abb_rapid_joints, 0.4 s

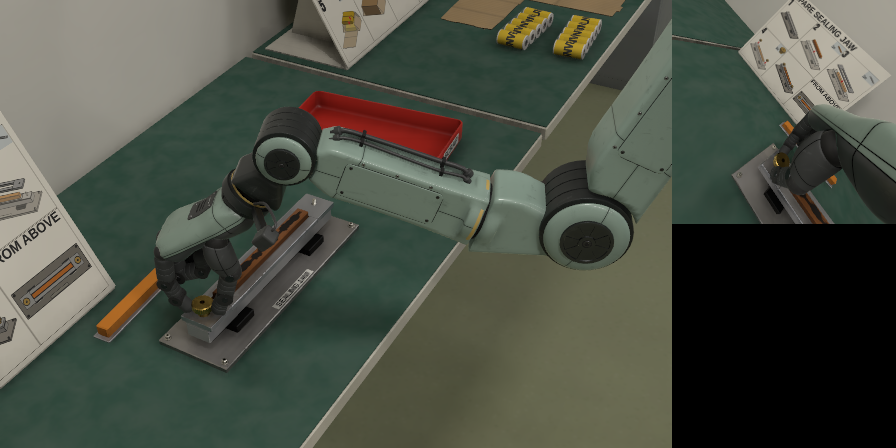R joints -39 17 92 0 -72 0, 540 403 922, 0 0 -100, 77 64 0, 10, tips 21 36 148, 21 77 149, 9 54 76, -13 52 68. Torso joints 740. Camera -263 871 1737, 60 -52 -61, -68 -74 -4
MoveAbsJ [-39.4,16.8,92.2,-0.1,-72.0,-0.2], vmax, fine, tool0;
g_MoveTo 10.3;
Set_thumb [20.5,35.7,148.3];
Set_index [20.9,76.8,149.3];
Set_middle [8.5,53.6,75.8];
Set_ring [-13.4,52.1,67.6];
Set_torso [739.7];

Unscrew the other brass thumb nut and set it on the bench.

MoveAbsJ [-35.6,18.4,89.8,12.2,-73.3,-19.4], vmax, fine, tool0;
g_MoveTo 0.0;
Set_thumb [20.3,48.9,145.0];
Set_index [22.8,64.4,145.9];
Set_middle [8.5,53.4,76.5];
Set_ring [-13.4,52.2,67.6];
